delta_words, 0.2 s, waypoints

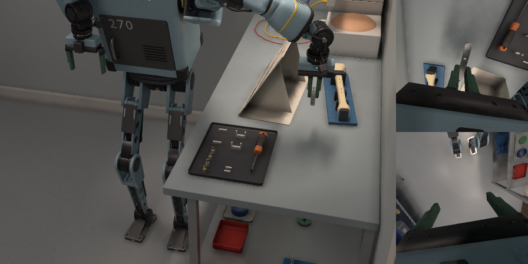R -408 857 1710, 0 100 0, 96 0 -29, 110. L 358 888 1552, 0 100 1, -98 0 20, 13. Base. Camera 1060, -1 55 83, 100 2 0

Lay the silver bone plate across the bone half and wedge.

R right 0 L right 37 down 2 away 45 ccw 1 close 4 B500500500
